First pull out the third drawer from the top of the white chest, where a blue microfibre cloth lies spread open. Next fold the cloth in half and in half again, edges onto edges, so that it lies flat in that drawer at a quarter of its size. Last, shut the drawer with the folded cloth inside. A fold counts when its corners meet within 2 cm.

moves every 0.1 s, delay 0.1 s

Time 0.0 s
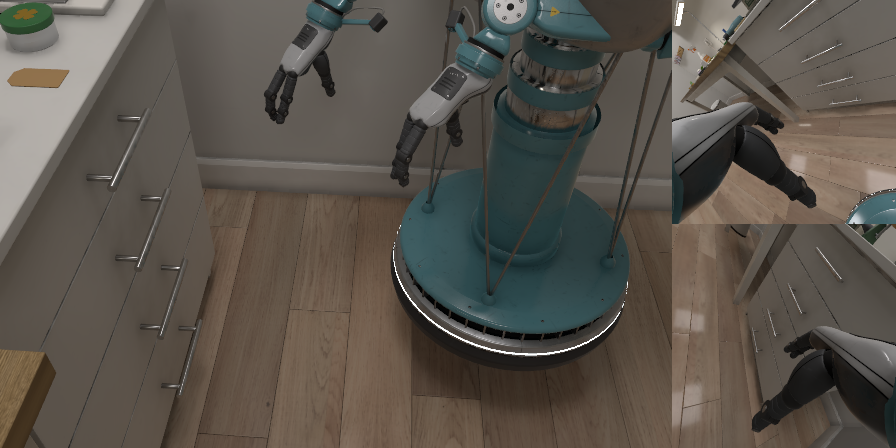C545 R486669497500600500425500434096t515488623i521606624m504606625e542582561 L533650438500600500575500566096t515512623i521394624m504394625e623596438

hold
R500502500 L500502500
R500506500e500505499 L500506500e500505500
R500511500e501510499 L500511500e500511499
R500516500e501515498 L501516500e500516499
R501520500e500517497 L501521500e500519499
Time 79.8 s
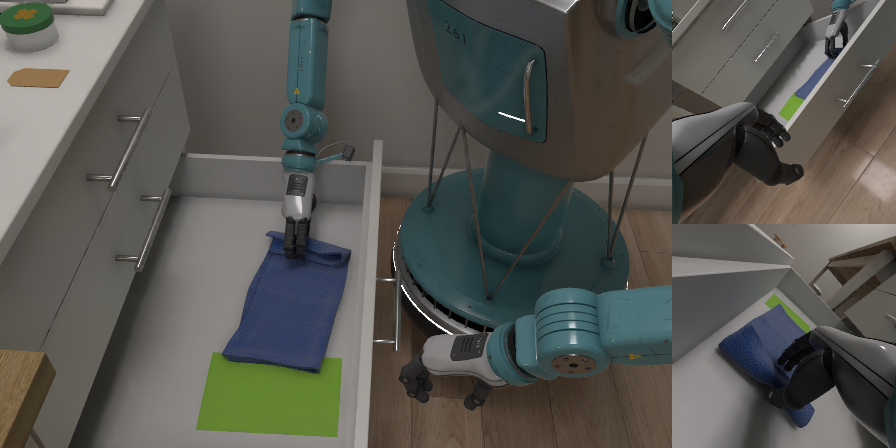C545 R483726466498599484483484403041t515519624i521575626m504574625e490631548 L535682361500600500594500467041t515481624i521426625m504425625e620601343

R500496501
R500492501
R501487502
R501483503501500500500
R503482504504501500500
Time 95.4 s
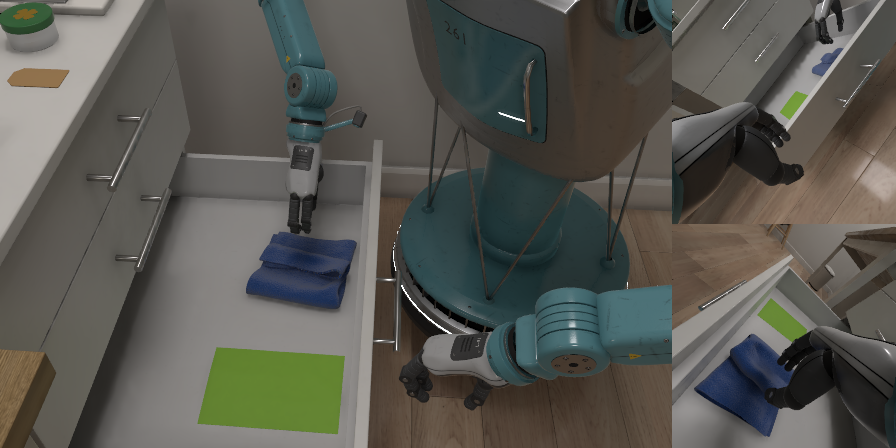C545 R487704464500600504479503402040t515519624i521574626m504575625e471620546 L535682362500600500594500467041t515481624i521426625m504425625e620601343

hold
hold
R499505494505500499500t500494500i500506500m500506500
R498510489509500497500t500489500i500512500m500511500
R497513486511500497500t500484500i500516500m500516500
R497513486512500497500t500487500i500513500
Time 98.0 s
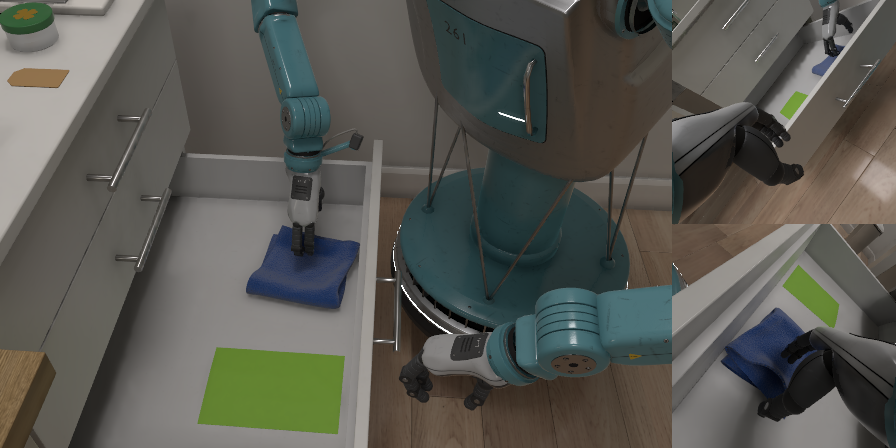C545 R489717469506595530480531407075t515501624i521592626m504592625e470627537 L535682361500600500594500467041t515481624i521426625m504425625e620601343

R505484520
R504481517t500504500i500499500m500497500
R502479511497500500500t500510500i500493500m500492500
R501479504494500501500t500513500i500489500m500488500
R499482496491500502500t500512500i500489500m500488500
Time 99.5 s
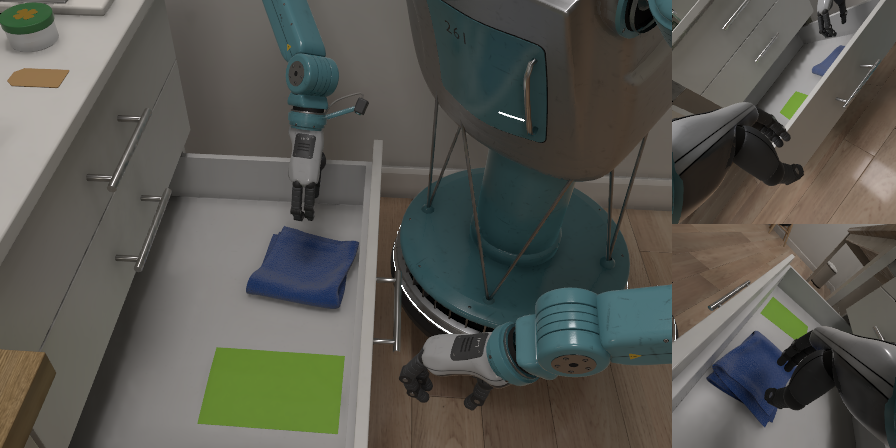C545 R488702468501600505478505402038t515520624i521572625m504573625e470616549 L535682362500600500594500467041t515481624i521426625m504425625e620601343

R500500500
R500501501500502500500t500493500i500506500m500506500
R500502501499505500500t500488500i500511500m500511500
R500503502498508500500t500484500i500516500m500515500
R500504502498510500500t500482500i500518500m500517500
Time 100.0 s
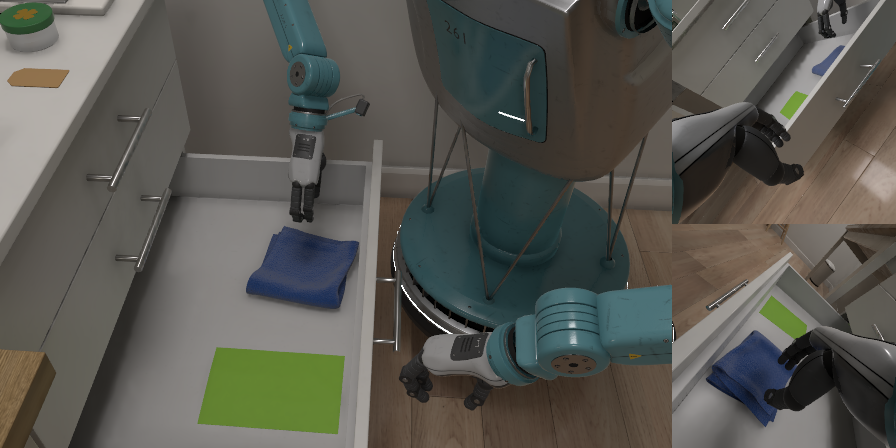C545 R488702468501600505475505403048t515516624i521578625m504579625e471616549 L535682362500600500594500467041t515481624i521426625m504425625e620601343

R500505502498512500500t500485501i500516500m500516500
R501506503498514500500t500489500
R501506504497516500500m500505500e514508504
R501506504497518500500
R501507503497518500500
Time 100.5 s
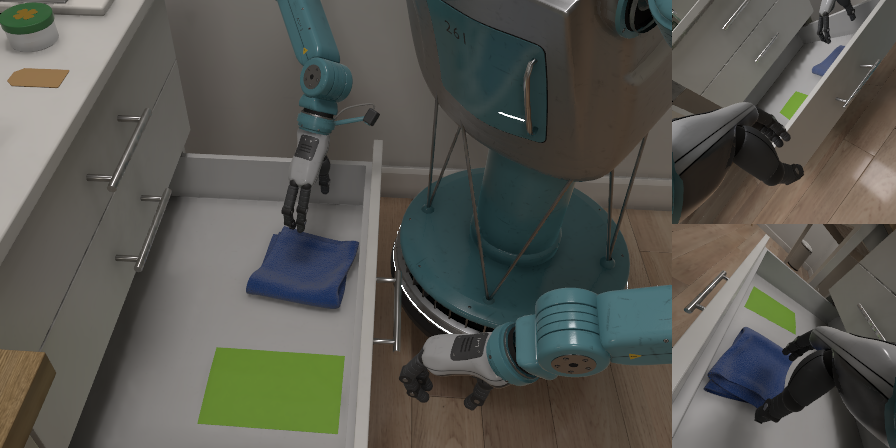C545 R489705469503600499451501413090t515495624i521600626m504599625e479621552 L535682362500600500594500467041t515481624i521426625m504425625e620601343

R502508503497518500500
R501508504497519500500
R501507504497519500500
R501507504497519500500
R501507504496519500500
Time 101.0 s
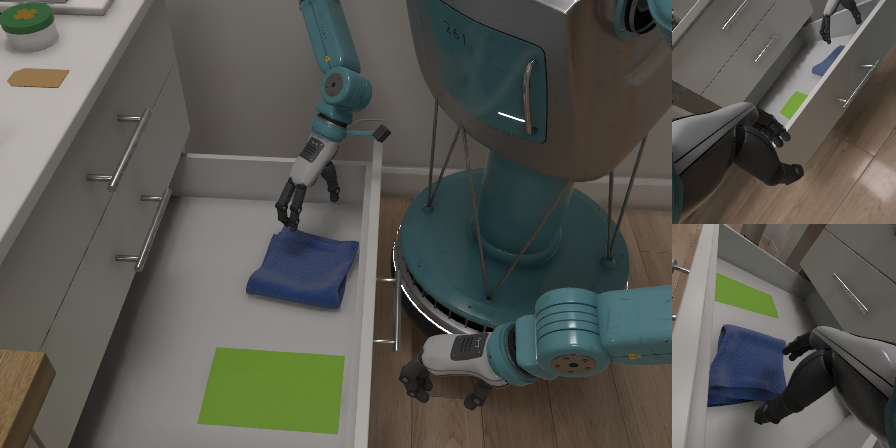C545 R489708471502600493426497432090t515494624i521600626m504599625e489626553 L535682362500600500594500467041t515481624i521426625m504425625e620601343

R502508504497519500500e521510498
R502508504497518500500
R501507503497518500500
R501507504497519500500
R502507504497519500500
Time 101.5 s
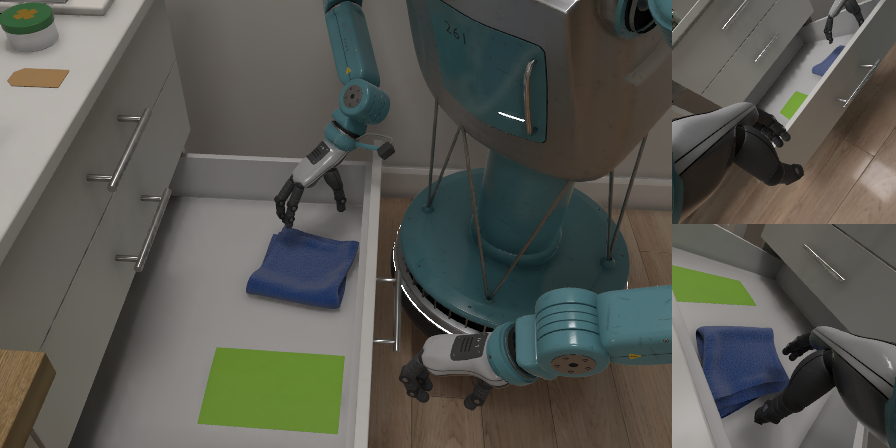C545 R490713473499599486407494465090t515494624i521600626m504599625e503632551 L535682362500600500594500467041t515481624i521426625m504425625e620601343

R502507504497519500500
R502507503497518500500
R502507503497517500500e517508491
R501506503497515500500
R501505502498513500500
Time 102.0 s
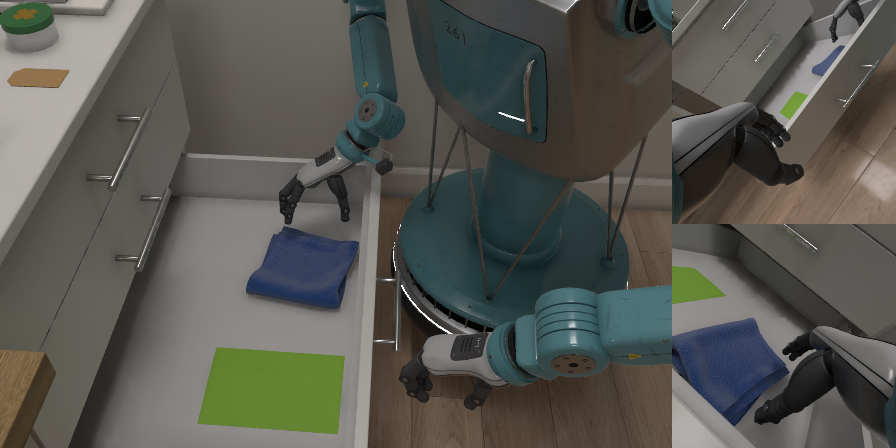C545 R490716475495598482400494495090t515494624i521600626m504599625e512635549 L535682362500600500594500467041t515481624i521426625m504425625e620601343

R501507501498511500500
R502512499499508500500
R502514498
R502513497500502500500
R501510498
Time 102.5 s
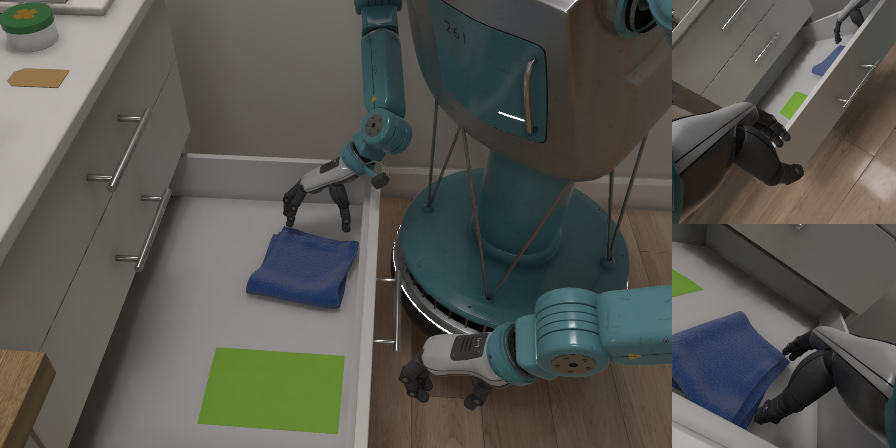C545 R491722475492598480401494512090t515494624i521600626m504599625e519639543 L535682362500600500594500467041t515481624i521426625m504425625e620601343

R501505499
hold
hold
R500501500
R500504499500499500500
R499505499
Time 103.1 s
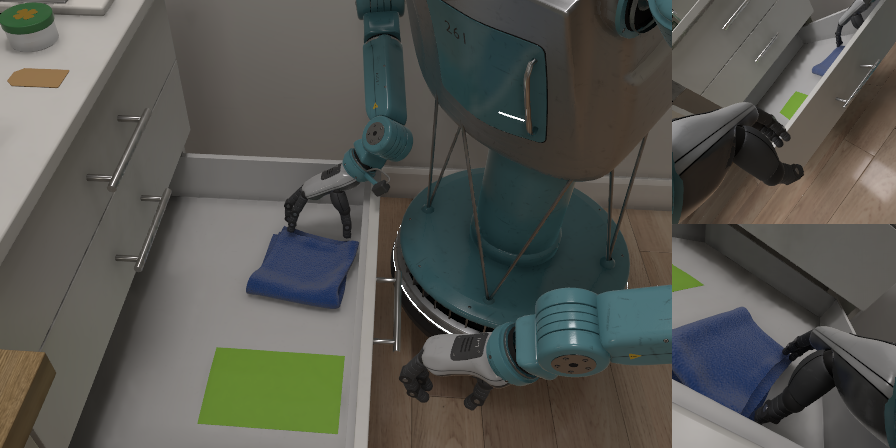C545 R491724474491598480401494513090t515494624i521600626m504599625e519640542 L535682362500600500594500467041t515481624i521426625m504425625e620601343

R499505499
R499506499
R500506499
R500504499
R500499500
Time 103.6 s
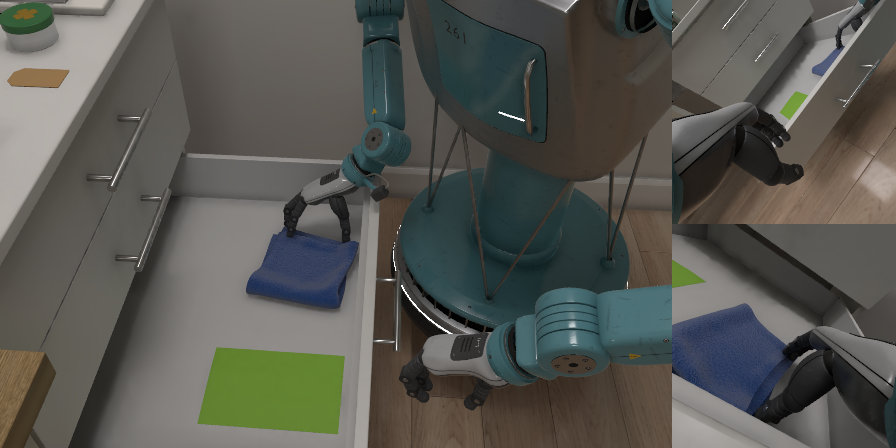C545 R491727473492598480401495512090t515494624i521600626m504599625e519641541 L535682362500600500594500467041t515481624i521426625m504425625e620601343

hold
hold
hold
hold
hold
hold
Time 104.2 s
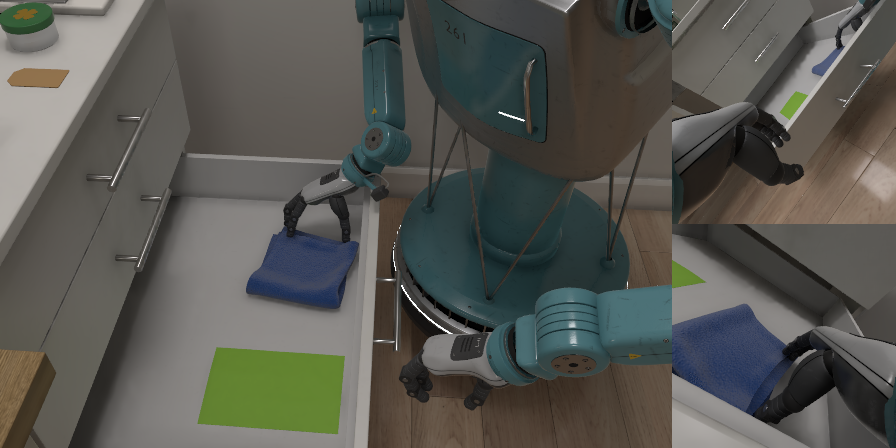C545 R491726473492598480401494512090t515494624i521600626m504599625e519641541 L535682362500600500594500467041t515481624i521426625m504425625e620601343

R499501500
R497503500
R496503500
R497503501
R497502501
R497502500
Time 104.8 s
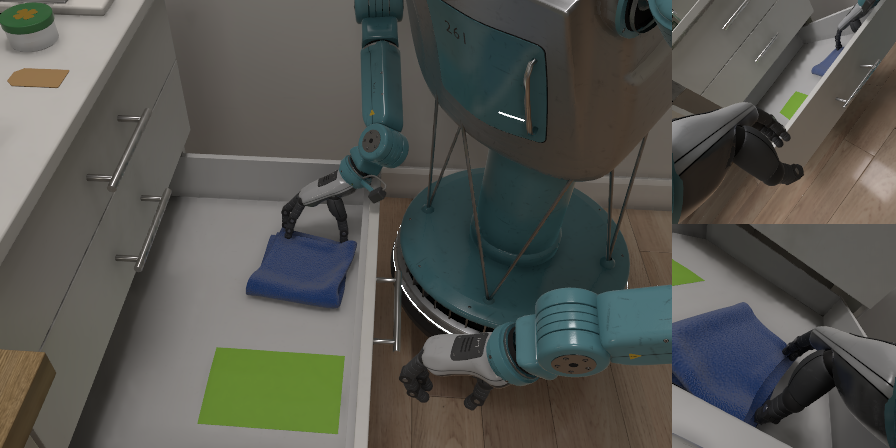C545 R490727474492598480401494512090t515494624i521599626m504599625e518641540 L535682362500600500594500467041t515481624i521426625m504425625e620601343

R497502500
R497503500
hold
R499502500501500500500
hold
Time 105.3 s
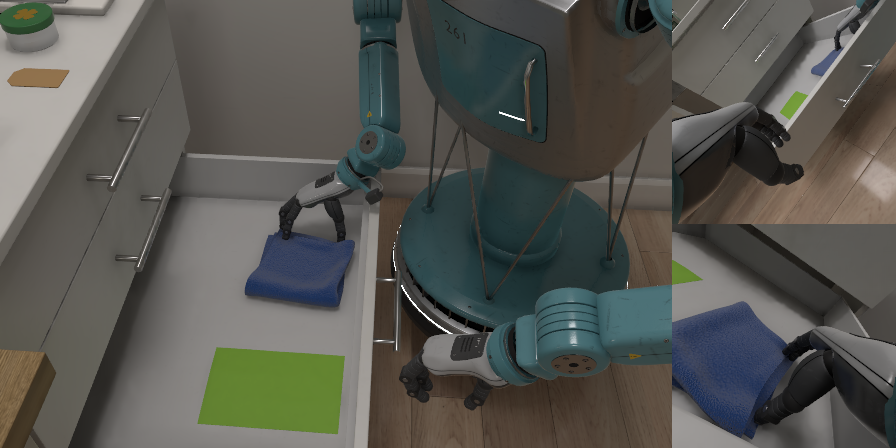C545 R489728474492598480401494512090t515494624i521599626m504599625e518641540 L535682362500600500594500467041t515481624i521426625m504425625e620601343

hold
R499502500500499500500t500499501i499502500m499503500
R498502500500498500500t500498500i499503500m499504500
R497502500500498500500t500497500i499504500m499505500
R498502500500498500500t500497499i500504499m500506500
R497502499t500496498i500505498m500506499
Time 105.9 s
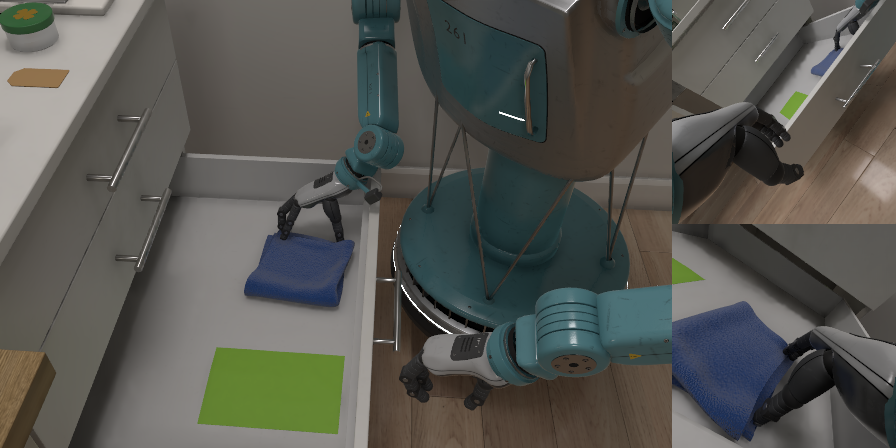C545 R488728474492598480401494510094t515492624i520601626m504601625e517641540 L535682362500600500594500467041t515481624i521426625m504425625e620601343

R498502499500498499500t500496498i501506498m500506499
R498502500t500495498i501505498m501506499
R498501500500498500500t500495498i501506498
hold
Rt500498499i500505498
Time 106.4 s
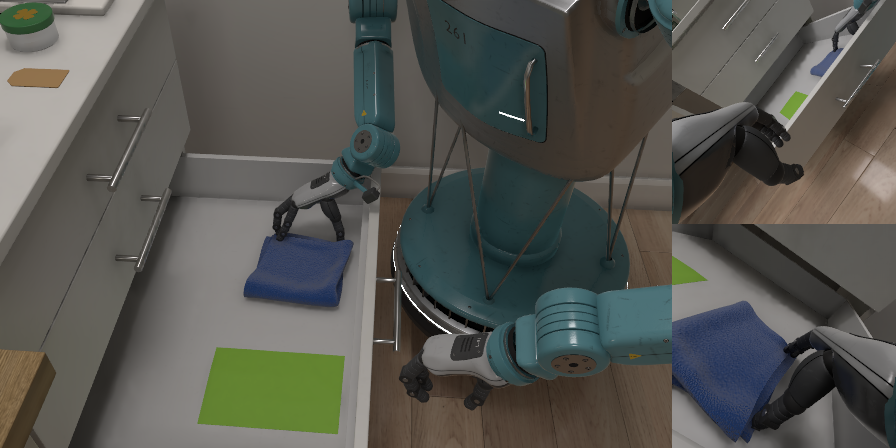C545 R487728473493598480400494507096t515487622i521606624m504609625e515641541 L535682362500600500594500467041t515481624i521426625m504425625e620601343

R500501500t500501500
Rt500503501m500500501
Rt500504502i500501500m500499501
Rt500505502m500498501
Rt500506502
Rt500505500i500499500m500498500
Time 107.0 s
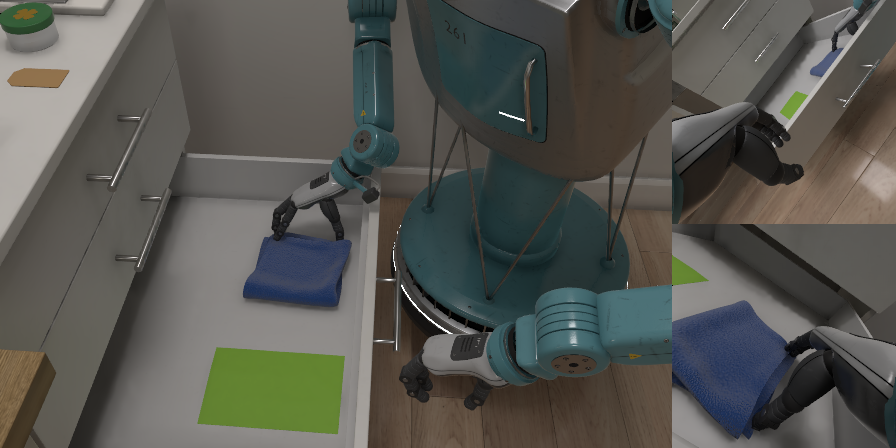C545 R487728473493598480400494507096t515489623i521608623m504609625e515641541 L535682362500600500594500467041t515481624i521426625m504425625e620601343

Rt500504500m500497500
Rt500502500
Rt500500499i499499501m500497500
Ri499498501
hold
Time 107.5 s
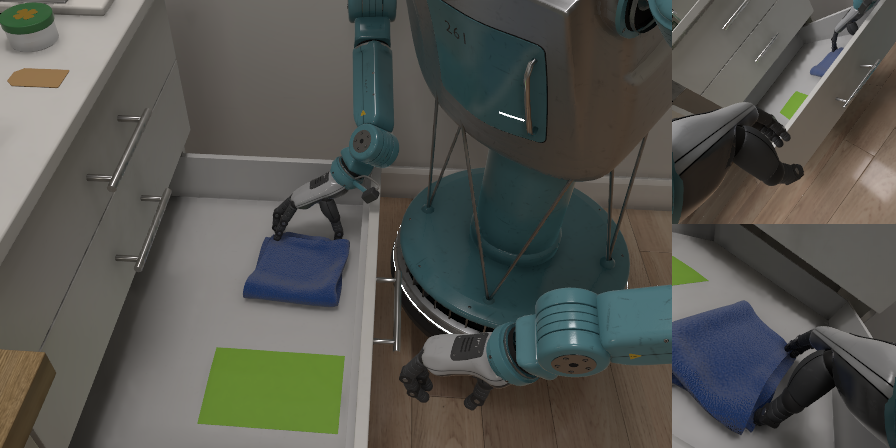C545 R487728473493598480400494507096t516493623i521607623m504606625e515641541 L535682362500600500594500467041t515481624i521426625m504425625e620601343

hold
Rt500500501
Ri500498501
hold
Ri500498500m499499501
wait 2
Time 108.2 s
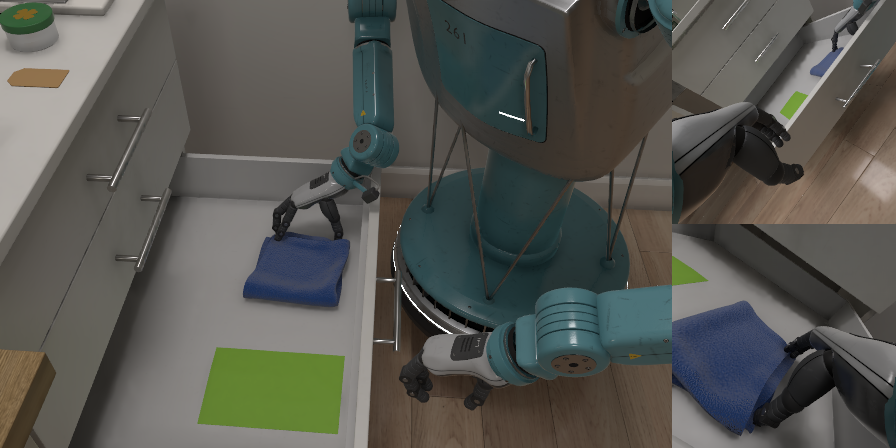C545 R486728473493598480400494507096t516492623i521604625m504606625e515641541 L535682362500600500594500467041t515481624i521426625m504425625e620601343

hold
Ri500503499
hold
Ri500504499m501500500
Rt500501500m501501500
Ri500504499
hold
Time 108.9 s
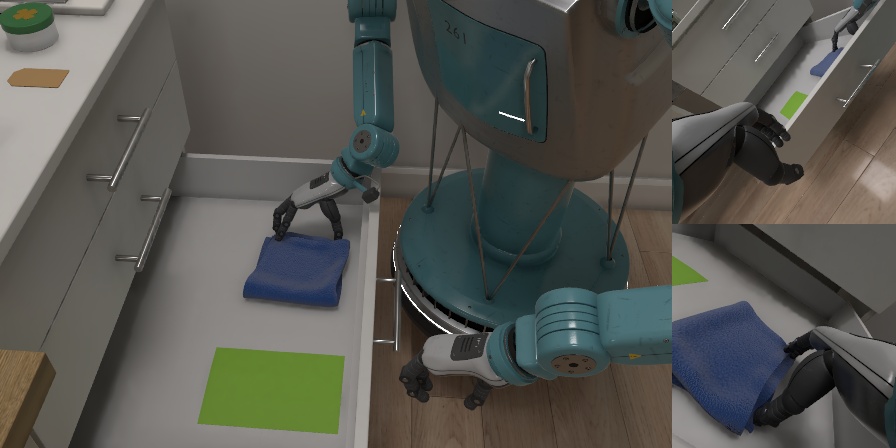C545 R487728473493598480400494507096t516492623i521605624m504606626e515641541 L535682362500600500594500467041t515481624i521426625m504425625e620601343

Rm500500499
Rt500501500
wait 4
Ri499501499
hold
Rm500499501
Ri500502499
hold
Ri500503499
hold
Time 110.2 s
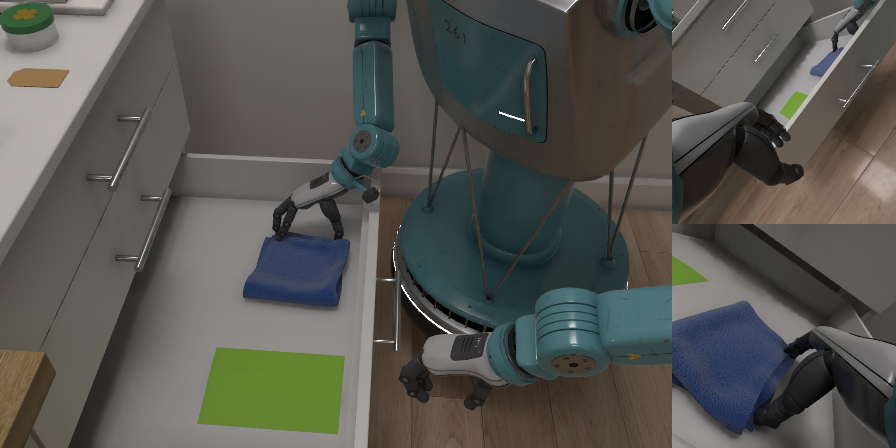C545 R487728473493598480400494507096t516493623i521604625m504606625e515641541 L535682362500600500594500467041t515481624i521426625m504425625e620601343

hold
Ri500502499
hold
hold
hold
hold
hold
Rm500499500
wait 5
Ri500503499
hold
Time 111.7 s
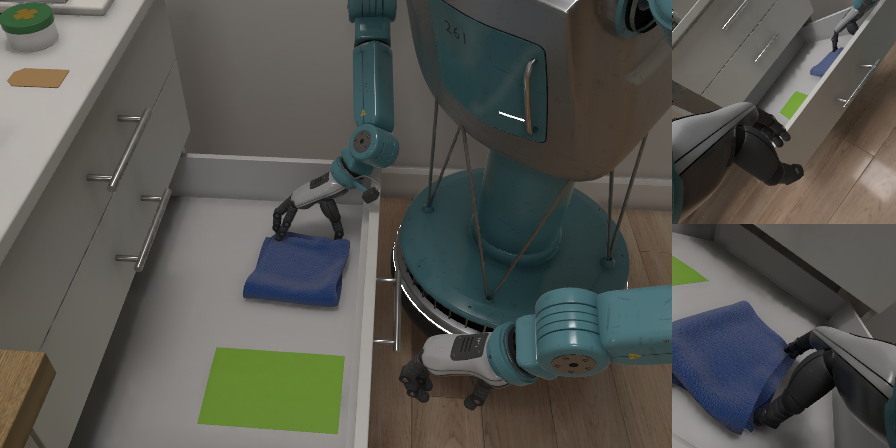C545 R487728473493598480400494507096t516493623i521605624m504606625e515641541 L535682362500600500594500467041t515481624i521426625m504425625e620601343

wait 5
Ri501500500
hold
Ri500499500
Rm500500499
hold
Ri500499501
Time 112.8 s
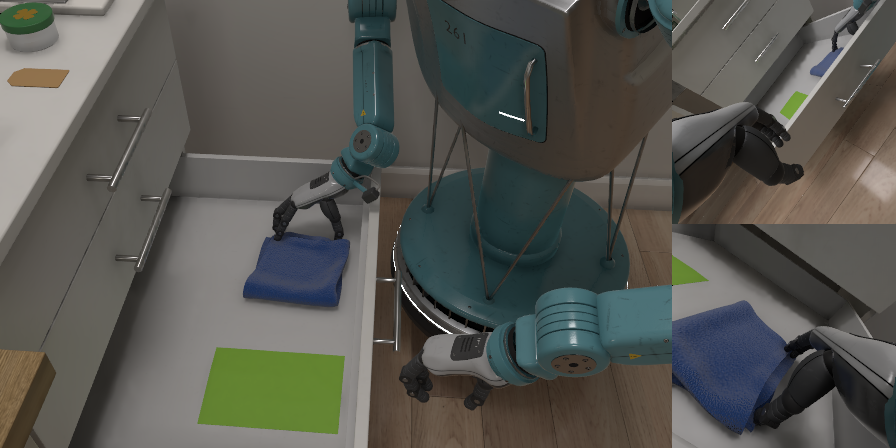C545 R487728473493598480400494507096t516493623i522607623m504606625e515641541 L535682362500600500594500467041t515481624i521426625m504425625e620601343

Ri500498501
Rm499499501
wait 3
Ri499498500
hold
Rm500500501
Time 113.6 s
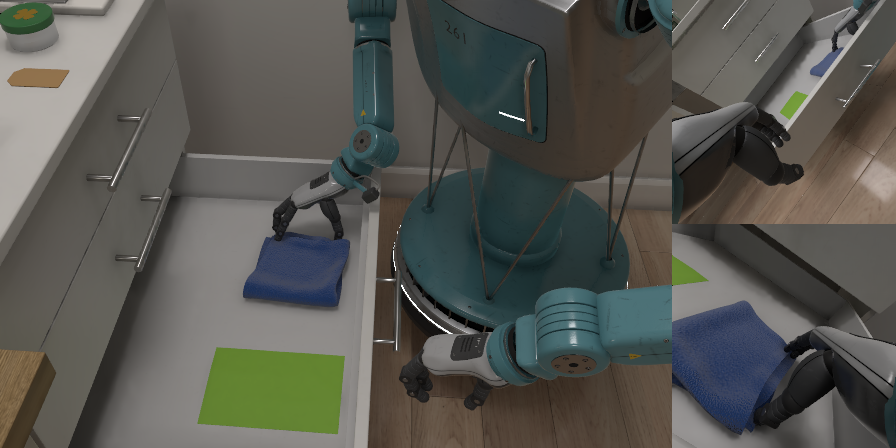C545 R487728473493598480400494507096t516493623i521605624m503606625e515641541 L535682362500600500594500467041t515481624i521426625m504425625e620601343

hold
Rm501500500
Ri500498501
Ri500496501
Ri500494502
Ri500493502
Ri500493502
Ri500493502
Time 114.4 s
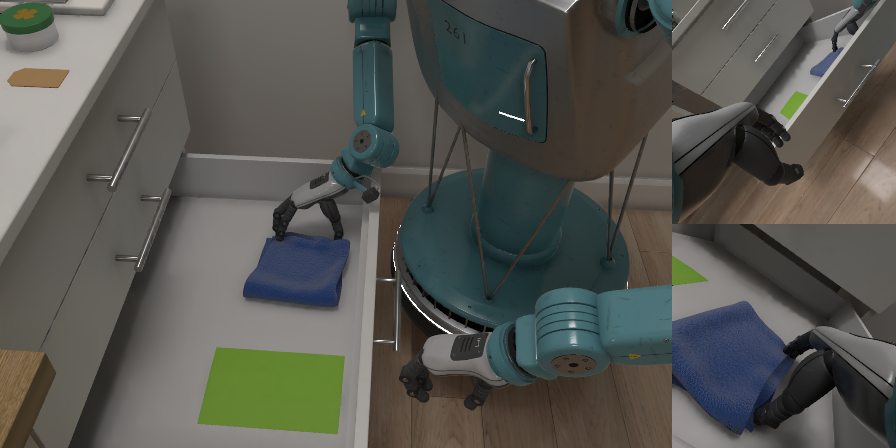C545 R487728473493598480400494507096t516493623i521602625m504606625e515641541 L535682362500600500594500467041t515481624i521426625m504425625e620601343

Ri499493501
Ri499494501
Rm500501500
Ri500494502
Ri500495501
R501499500
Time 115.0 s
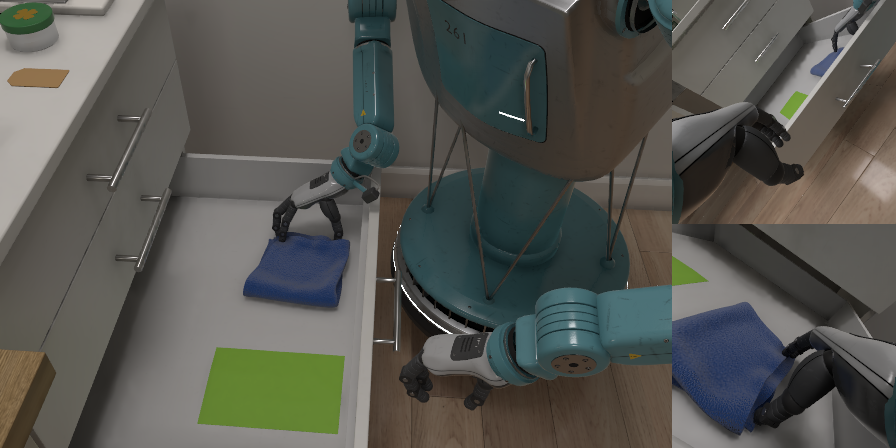C545 R486728473493598480400494507093t516493623i521597627m504606625e515641541 L535682362500600500594500467041t515481624i521426625m504425625e620601343

R501497500
R500495501
R500492502t500497501i499497501
R500488503t499496501
R500485503t499496500i500504500
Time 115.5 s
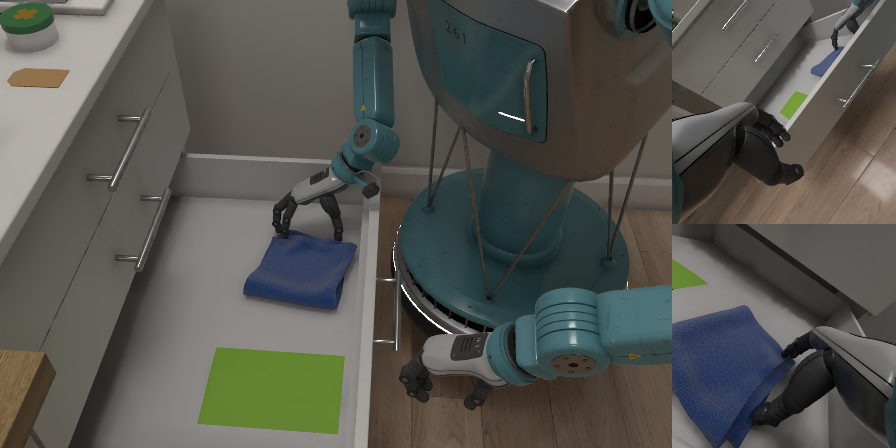C545 R487725474493598480400494507093t516491624i520593627m504606625e515640542 L535682362500600500594500467041t515481624i521426625m504425625e620601343

R500484503t500497500i501511498
R501486503i501512497
R500492502
Ri500505499
hold
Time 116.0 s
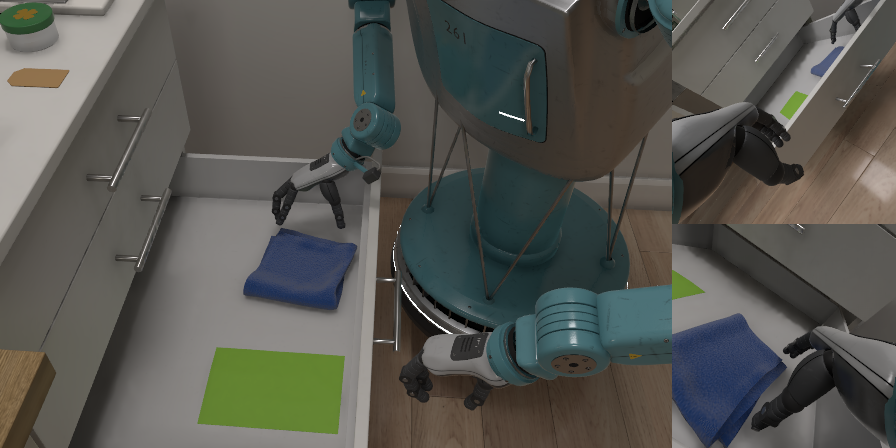C545 R487719475493598480400494507096t516488623i521603625m504606625e515637546 L535682362500600500594500467041t515481624i521426625m504425625e620601343

hold
hold
hold
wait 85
R499500500500503499500t499506502i500496502m500498500e498502498
R499499500500507498500t499513502i500488502m500493500e501503496
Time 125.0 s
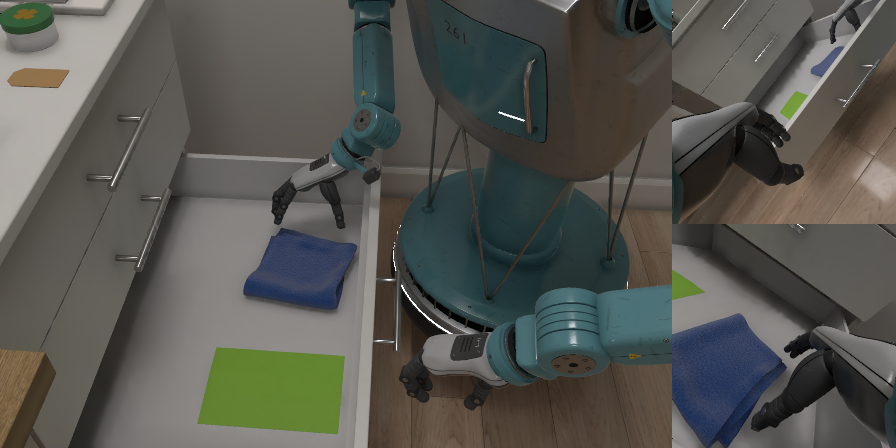C545 R487719475493598480400495507096t516488623i521606624m504606625e515637546 L535682362500600500594500467041t515481624i521426625m504425625e620601343

R498498500500510498500t500517501i500484501m500488500
R497498499500511497500t500512500m500488500
R497498499500513496500t500509499i500491499m500488500
R497497499500515496500t500510500i500490500m500488500
R497497500500517496500t500514500i500488500m500488500
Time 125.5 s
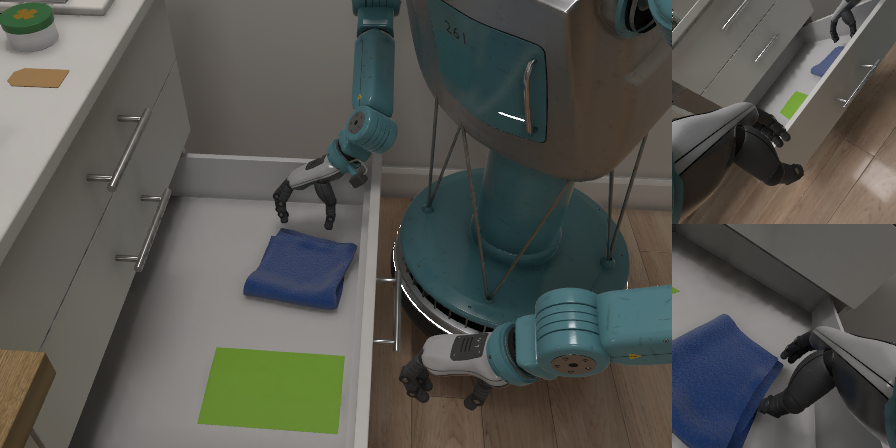C545 R485718475495598481404500527068t515506624i521587625m504591625e518639543 L535682362500600500594500467041t515481624i521426625m504425625e620601343

R495497500500518496500t500513500i500488500m500488500
R495497499500518496500t500510500i500488500m500488500e506508486
R496497499500518495500t500509500i500488500m500488500
R496497499500518495500t500509500i500495500m500488500
R496497499500518495500t500502500i500495500m500495500
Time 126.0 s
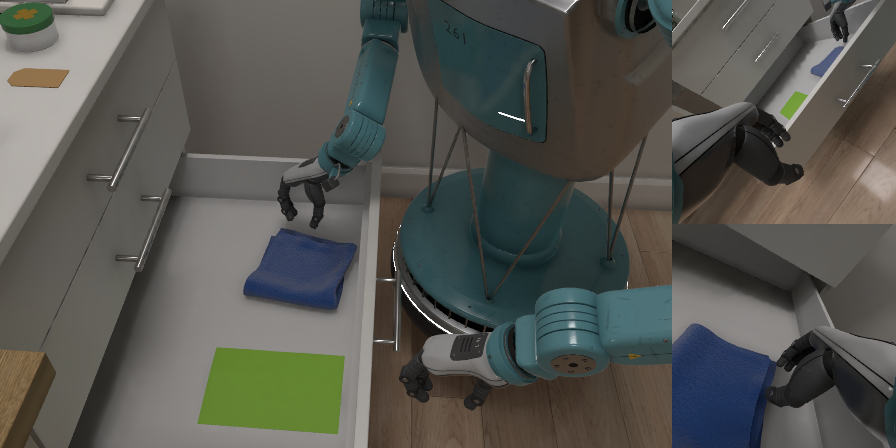C545 R483716475497598482420508559030t515524625i521568625m504571626e523644535 L535682362500600500594500467041t515481624i521426625m504425625e620601343

R495497499500518496500t500503500m500495500
R496497499500517496500t500502499m500499499
R496498500500517496500t501508498i500494499m500497499e497506487
R496499501499518496500t500501500i500499500m500499500e490506490
R496501502498518496500t500504499i500497499m500498500e493504491
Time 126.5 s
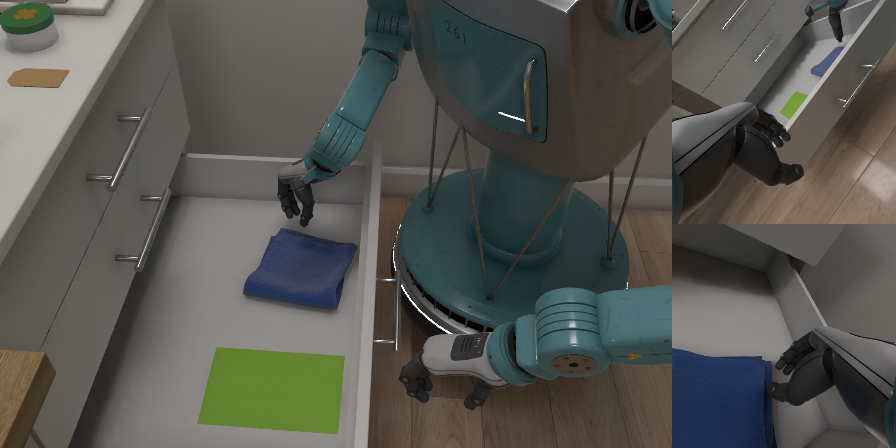C545 R481715474499598482444514582019t516530623i521563625m505566625e524647527 L535682362500600500594500467041t515481624i521426625m504425625e620601343

R497502503497518496500t499498501i500503500m500500501e496503492
R497502503497518497500e494503494
R496502503497518497500t500498501
R496502503497518497500
R497502504497518497500
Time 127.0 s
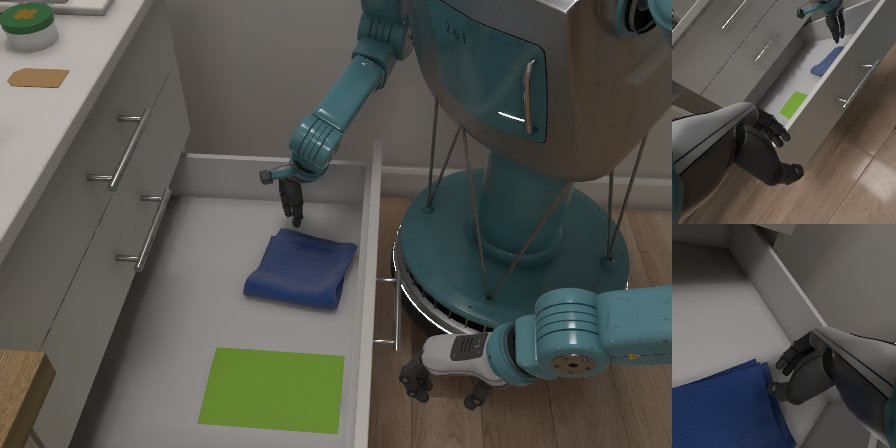C545 R479716475499597477472521593023t515528624i521566625m505566626e523649524 L535682362500600500594500467041t515481624i521426625m504425625e620601343

R497502503497518497500e503502491
R497502503497518497500
R497502503497517497500
R497503503498517497500
R498505503498515498500
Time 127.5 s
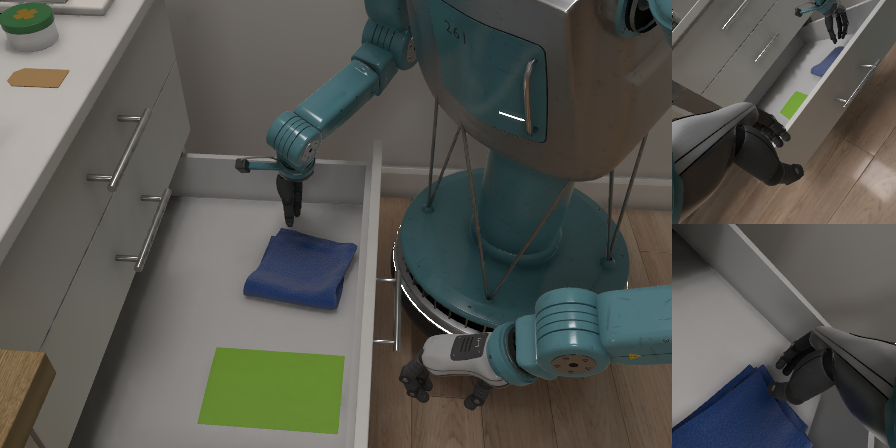C545 R478717477496596473505528596023t515528624i521566625m505566626e525650519 L535682362500600500594500467041t515481624i521426625m504425625e620601343

R499507502498513498500
R499509501498512499500
R500511500499510500500
R500511500499508501500
R500508500499506501500
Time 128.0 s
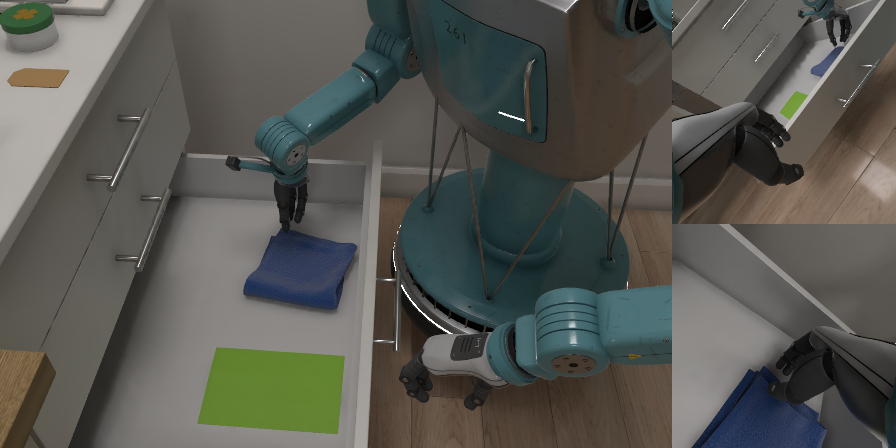C545 R477722478491595471527530591023t515528624i521566625m505566626e527651513 L535682362500600500594500467041t515481624i521426625m504425625e620601343

R501504500
R500502500500501500500
hold
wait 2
R500501500
R500503500
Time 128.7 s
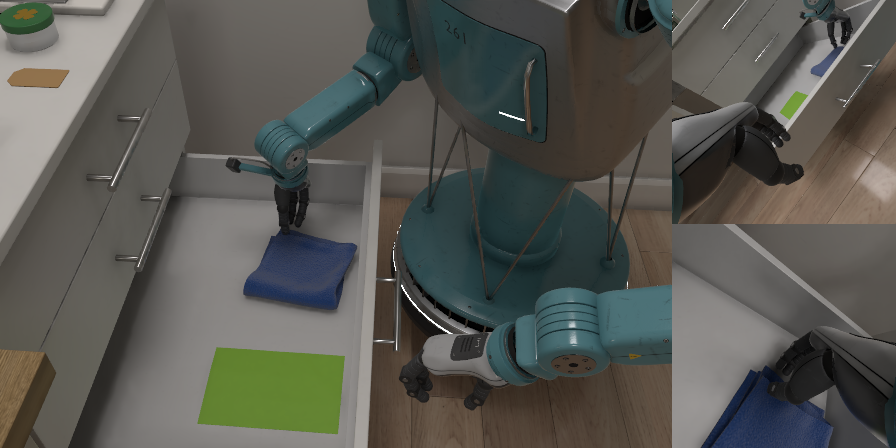C545 R477724478490595471530531590023t515528624i521566625m505566626e527651513 L535682362500600500594500467041t515481624i521426625m504425625e620601343

R500505500
R500506500
R500506500e496500502
R500505500
R500505501
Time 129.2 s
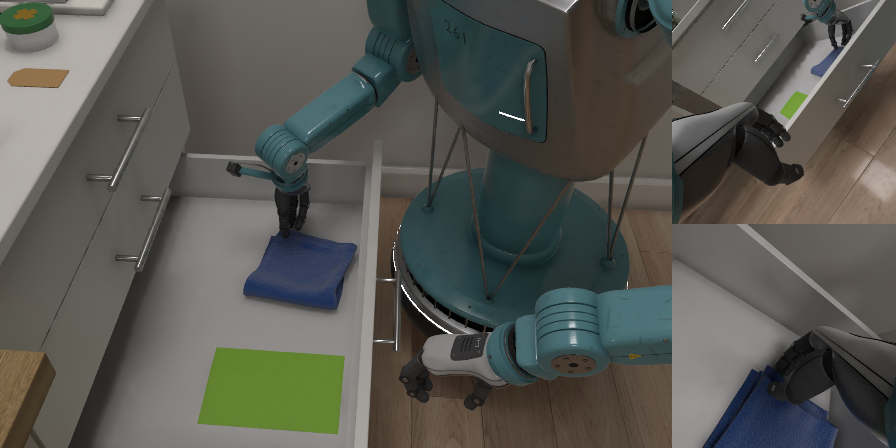C545 R477726478490595471530531590023t515528624i521566625m505566626e526651512 L535682361500600500594500467041t515481624i521426625m504425625e620601343

R500504500
R500503500
hold
hold
R500501500
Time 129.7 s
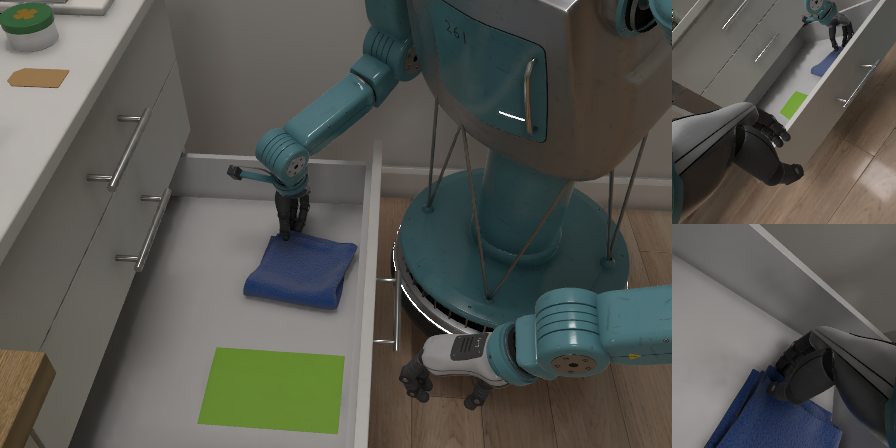C545 R477728478490595471530531590023t515528625i521566625m505566626e526651512 L535682362500600500594500467041t515481624i521426625m504425625e620601343

Rt500502500i500498501m500498500
R500502499t500504499i500499500m500498499
R499502498t501509498i500496499m500497499
R499501497t500504500i500496500m500497500
R499501498t501507498i500494499m500497499
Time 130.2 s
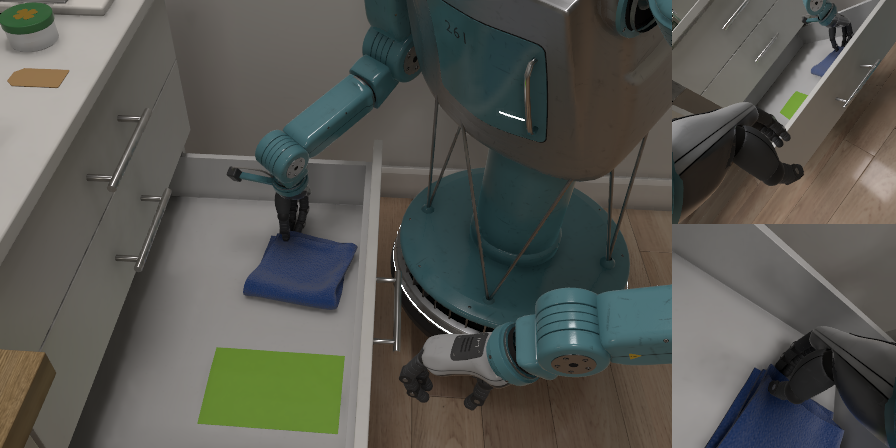C545 R477728477490595471530531590017t515532624i521563625m505563625e526651512 L535682362500600500594500467041t515481624i521426625m504425625e620601343

Rt501515495i500490497m500495498
Rt502521492i499486495m500493497
R500501500t501515495i499491497
Rt501510497i500494498m500497499
Rt501507498i500495499m500499501
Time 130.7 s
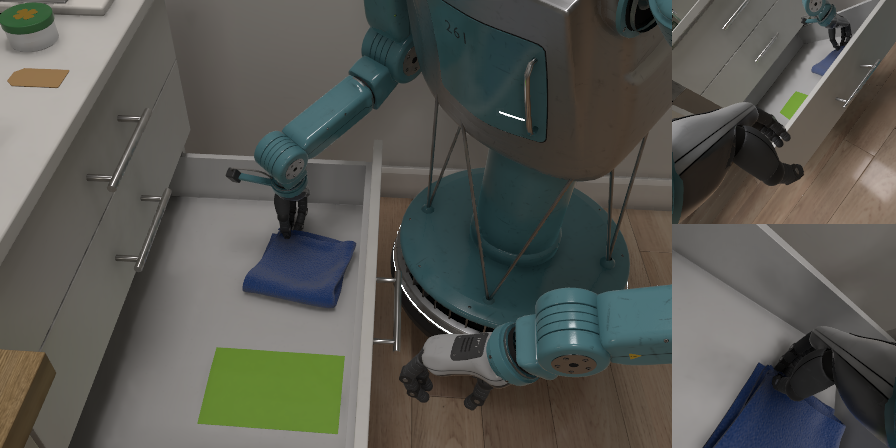C545 R477728477490595471530531590003t515539622i521557624m504558624e525651511 L535682362500600500594500467041t515481624i521426625m504425625e620601343

Rt501505499i500496499m500500501
Rt501502500i500498500m500500501
Rt501501500
R501500500t500499500i500499500m500501500
R501498500t500498501i500499500m500501500
R500495499t500498501i500500501
R500493498t500498501
R499491498m500500501
